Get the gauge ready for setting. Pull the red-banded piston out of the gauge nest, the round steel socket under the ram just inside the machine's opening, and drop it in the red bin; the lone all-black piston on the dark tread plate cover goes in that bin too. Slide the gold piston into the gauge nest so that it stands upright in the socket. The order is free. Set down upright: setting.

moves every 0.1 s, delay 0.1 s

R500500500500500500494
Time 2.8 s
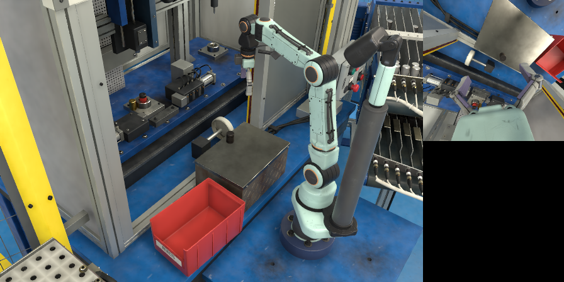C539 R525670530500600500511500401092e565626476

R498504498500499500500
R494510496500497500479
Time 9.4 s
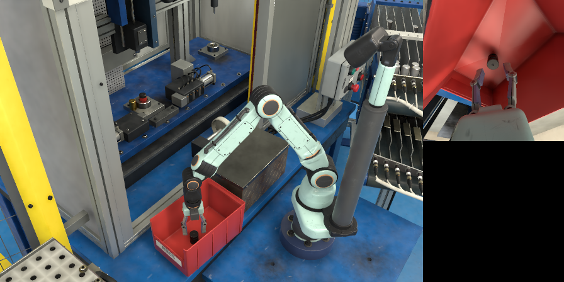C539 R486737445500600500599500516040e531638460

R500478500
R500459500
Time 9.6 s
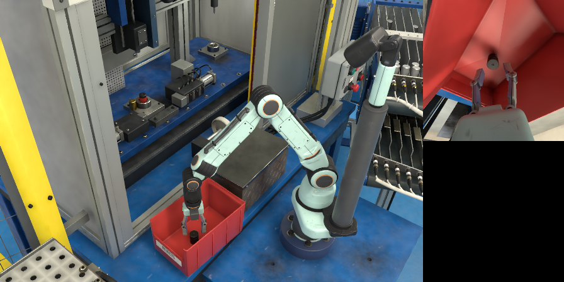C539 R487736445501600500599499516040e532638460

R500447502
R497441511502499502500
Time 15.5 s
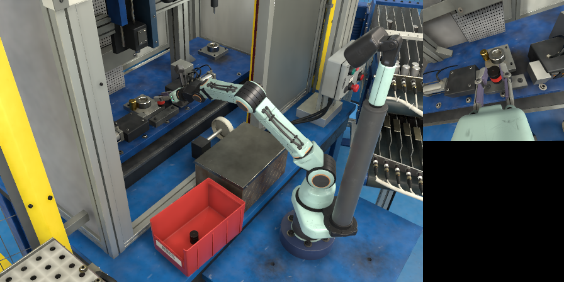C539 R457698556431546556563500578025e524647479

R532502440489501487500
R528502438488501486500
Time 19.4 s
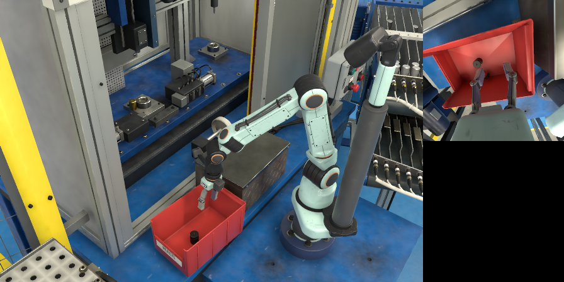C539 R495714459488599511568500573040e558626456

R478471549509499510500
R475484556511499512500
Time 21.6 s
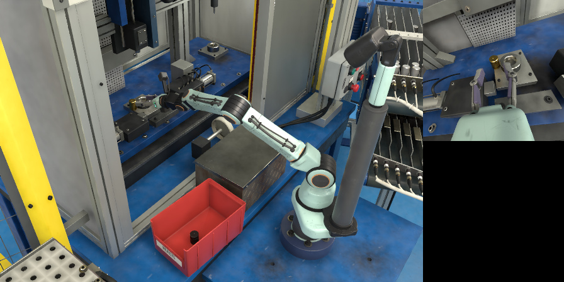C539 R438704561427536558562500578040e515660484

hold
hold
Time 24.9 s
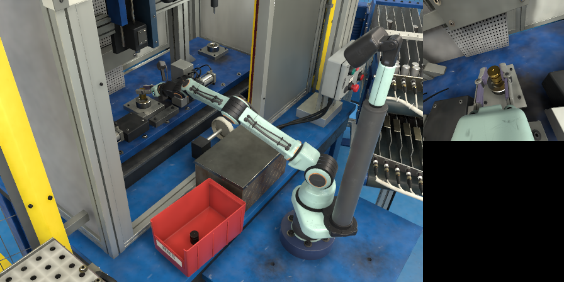C539 R437702576427536558562500579025e516669497

R500504500
R500508500
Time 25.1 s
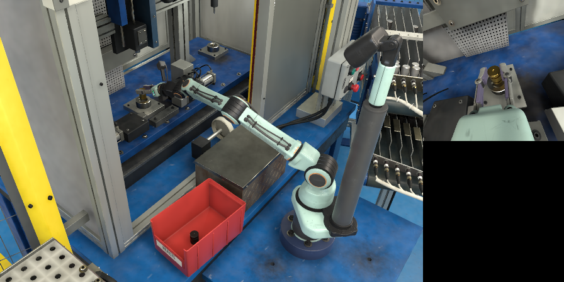C539 R437702576427536558562500579025e516669497

R500511500
R500510500
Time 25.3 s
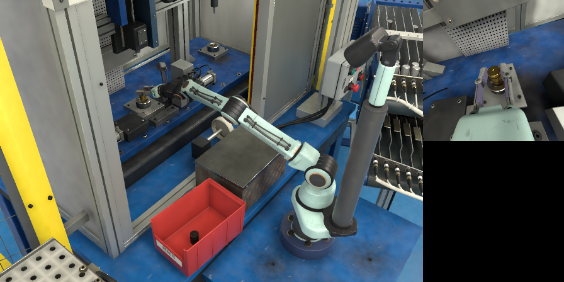C539 R437704576427536558562500579025e516670497

R500509500
R500507500
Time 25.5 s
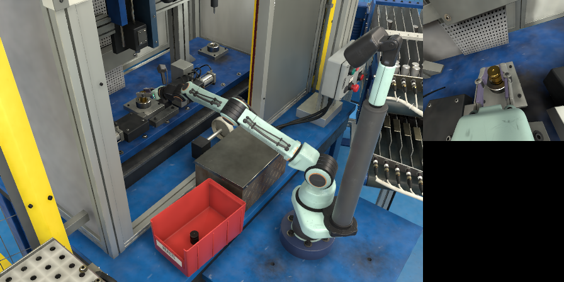C539 R437706576427536558562500579025e515671497

hold
hold
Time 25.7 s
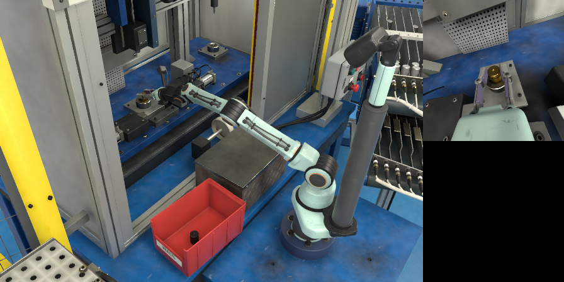C539 R437707576427536558562500579025e515671497

hold
R500501500500500500517
hold
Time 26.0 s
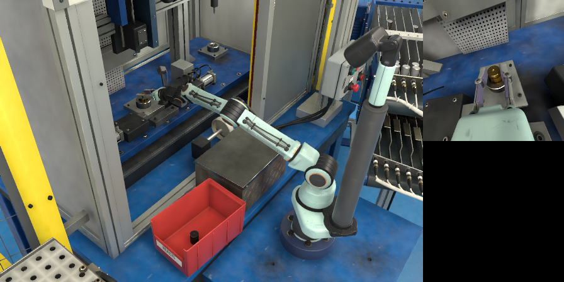C539 R437707576427536558562500579025e515672497

hold
hold
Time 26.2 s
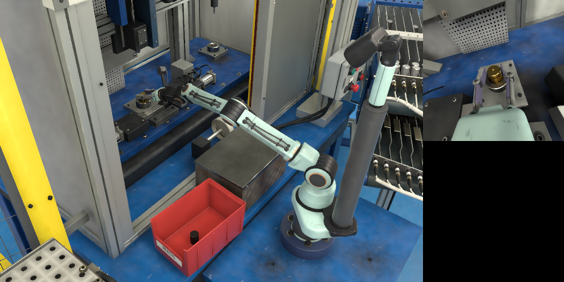C539 R437707576427536558562500579042e515672497

R505498497
R512495491
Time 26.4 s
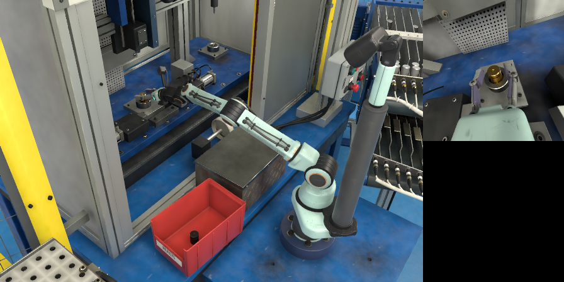C539 R437707576427536558562500579042e515672497

R523489481
R535485470
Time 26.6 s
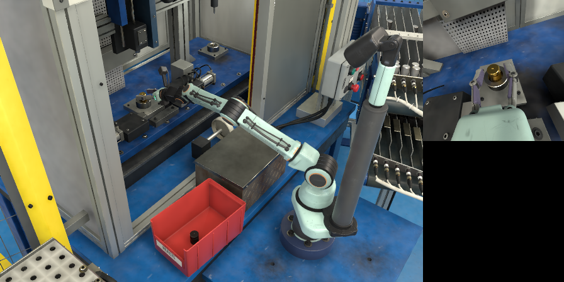C539 R438707575427536558562500579042e515669495

R543482465
R545482464
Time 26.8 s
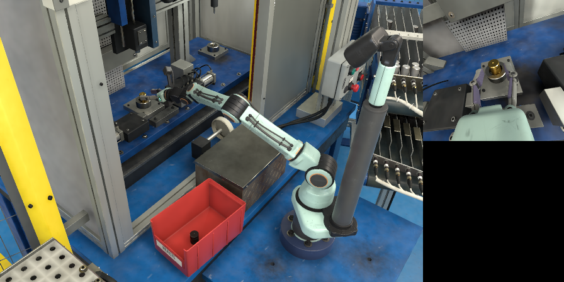C539 R444704570427536558562500579042e516662489

R538484470
R529488477
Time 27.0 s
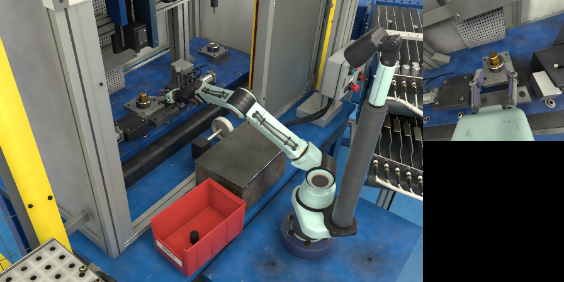C539 R452701564427536558562500578042e520653483

R518493486
hold
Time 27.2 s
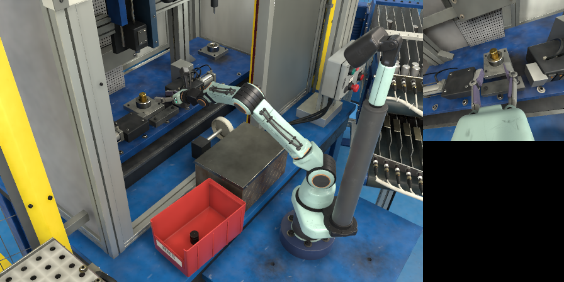C539 R458698559427536558562500578042e523647478

R502499498
hold
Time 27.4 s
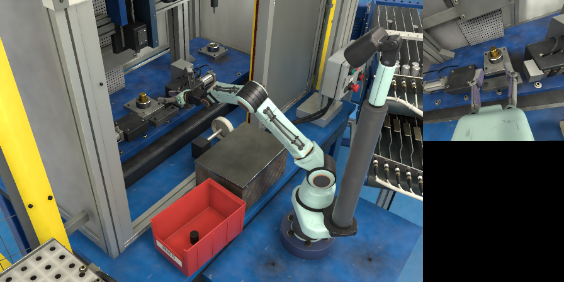C539 R460698557427536558562500578042e525646477

hold
hold
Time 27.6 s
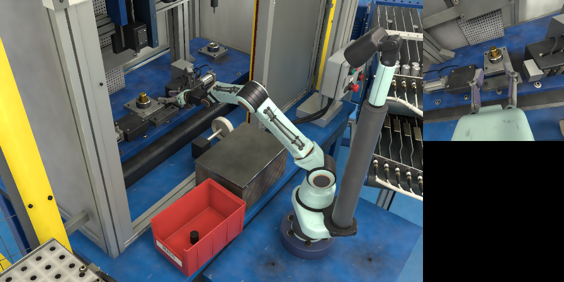C539 R460697557427536558562500578042e525645477

hold
hold
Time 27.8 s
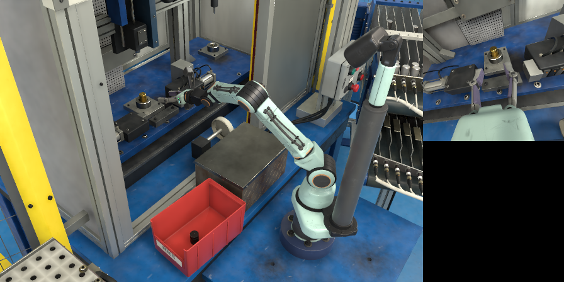C539 R460697557427536558562500578042e525645477

hold
hold
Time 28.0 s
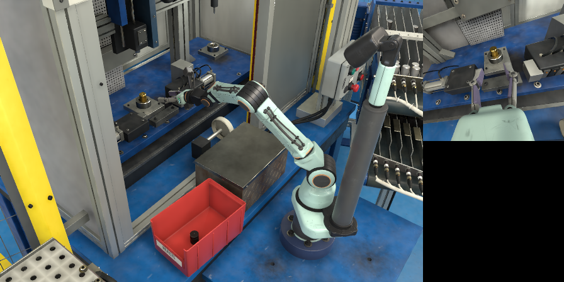C539 R460697557427536558562500578042e525645477

hold
hold
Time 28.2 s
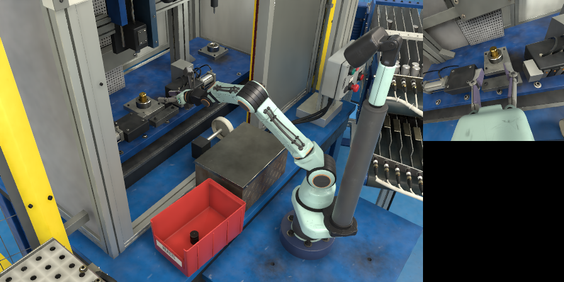C539 R460697557427536558562500578042e525645477

done
